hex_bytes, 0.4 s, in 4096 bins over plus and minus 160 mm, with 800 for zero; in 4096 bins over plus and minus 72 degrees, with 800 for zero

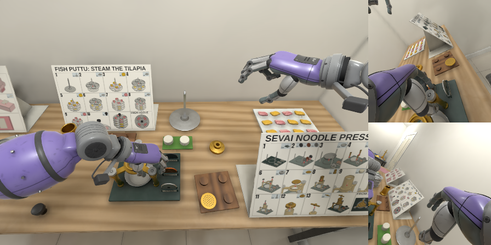R 183 259 351, -39 87 32, -66 -50 56, 60, tips 15 10 124, 24 85 125, 7 85 125, -10 40 66. L -104 499 237, -2 100 -1, -94 -2 -35, 38, tips 15 -20 124, 24 -73 125, 6 -73 125, -10 -40 66. Base. Head 0 48. Camera 621, 0 74 67, 100 0 0

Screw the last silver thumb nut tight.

8008008008008008006178008008008008008008008008008008008007F87FC7FD80B8022D69BE800800800800800800800800800800800800800800800800800
